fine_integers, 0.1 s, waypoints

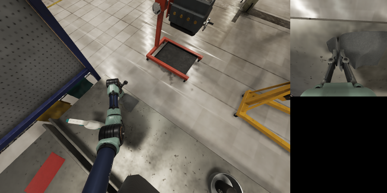R 365 374 898, 0 1 -100, 8 -100 -1, 4. Base. Head 37 69. Camera 245 34 1683, 29 22 -93, 60 -80 0
36472,37388,89816,-31264,-1324,-60,405,0,0,0,6435,11999

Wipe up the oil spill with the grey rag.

33332,37408,89316,-31343,-1214,-38,473,14,-27,-1,6435,12000
